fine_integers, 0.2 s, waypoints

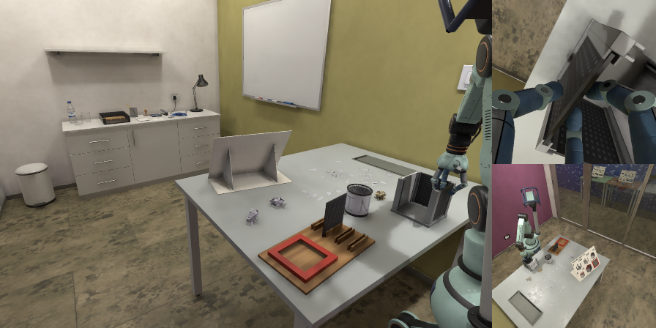R 177 -285 139, 0 -1 -100, 100 0 0, 26, tips 0 -22 147, 18 11 146, -18 10 147. Base. Camera -164 864 594, 77 -53 -36, -56 -83 1
17745,-28472,13910,22172,22083,-108,2629,0,-2171,14684,1829,1078,14617,-1779,1018,14657,0,0,0

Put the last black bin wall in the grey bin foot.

17695,-28472,14609,22171,22084,-108,2654,0,-2165,14690,1849,1075,14614,-1818,1027,14671,-9,2,0
